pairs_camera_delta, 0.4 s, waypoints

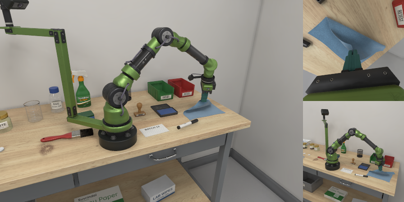R 297 -10 1145, 2 78 63, 9 -63 78, 3. Camera 521, 1 -92 -40

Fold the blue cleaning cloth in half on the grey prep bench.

position x=+2 y=+2 z=-5 rotation rx=+0.4 ry=+1.8 rz=+0.8 grip=+2
